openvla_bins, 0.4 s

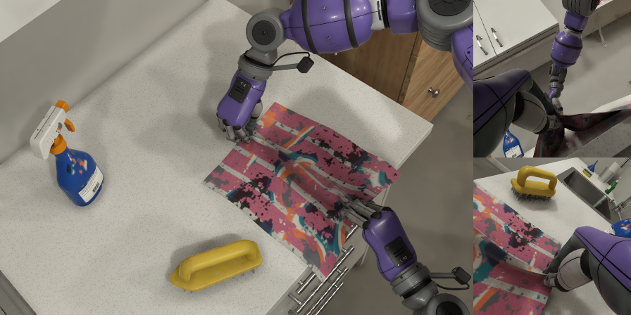R 19 -45 1012, 10 50 86, -65 69 -33, 0, tips 16 40 125, 22 51 126, 8 51 125, -13 47 121. L 209 87 896, -43 -37 82, 33 78 53, 0, tips 15 -41 125, 21 -49 125, 3 -47 125, -12 -47 122. Camera 883, -9 -51 -85

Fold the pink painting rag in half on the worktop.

89 123 81 127 128 128 0 128 128 128 128 128 128 128 128 128 128 128 128 91 121 82 128 128 128 0 128 128 128 128 128 128 128 128 128 128 128 128
